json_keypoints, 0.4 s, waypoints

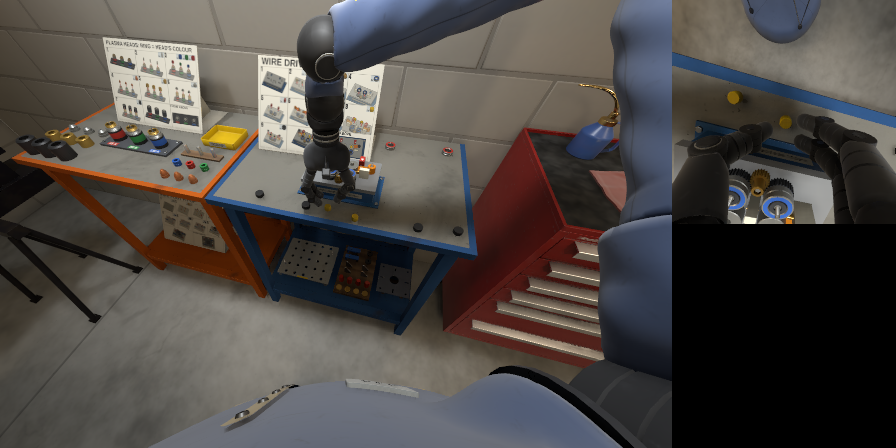R 626 -22 53, 0 0 -100, 12 99 0, 29, tips 0 -26 176, 15 26 178, -15 25 178. Base. Camera 133 -10 535, 63 -4 -77, -7 -100 0
{"arm": {"points": [626.5, -22.4, 172.8, 623.3, -46.6, 52.8, 629.4, 2.0, 52.8], "thumb": [0.0, -26.2, 176.1], "index": [15.2, 25.6, 178.2], "middle": [-15.2, 24.8, 177.7]}, "base": [0.0, 0.0, 0.000]}

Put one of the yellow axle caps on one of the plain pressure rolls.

{"arm": {"points": [627.0, -22.5, 167.6, 623.5, -47.1, 47.6, 629.8, 2.2, 47.6], "thumb": [0.0, -26.9, 176.3], "index": [15.2, 25.6, 177.9], "middle": [-15.2, 25.3, 177.8]}, "base": [0.0, 0.1, 0.000]}
